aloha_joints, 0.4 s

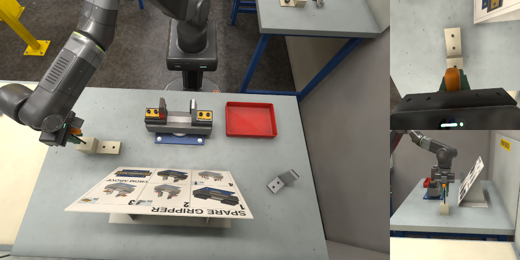R joints 29 57 48 0 75 -118, 612 -386 116, 0 0 -100, 100 -2 0, 17. Torso joints 486. Camera 830 10 719, -39 1 -92, -1 100 2
[0.512, 0.996, 0.837, -0.001, 1.308, -2.059, 0.15, 0.486]

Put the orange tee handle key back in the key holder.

[0.514, 1.030, 0.849, 0.002, 1.264, -2.061, 0.00, 0.486]
